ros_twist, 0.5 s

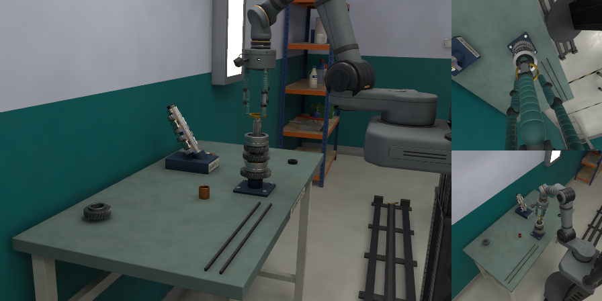R 509 -129 273, 0 0 -100, -98 -18 0, 56. Base. Camera 116 1285 516, 32 -91 -25, -94 -34 2

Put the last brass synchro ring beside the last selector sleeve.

twist: {linear: {x: 0.000, y: 0.000, z: -0.045}, angular: {x: 0.00, y: 0.00, z: 0.00}}
gripper: {position: 0.046}
cmd_vel: {linear: {x: 0.000, y: 0.000}, angular: {z: 0.000}}
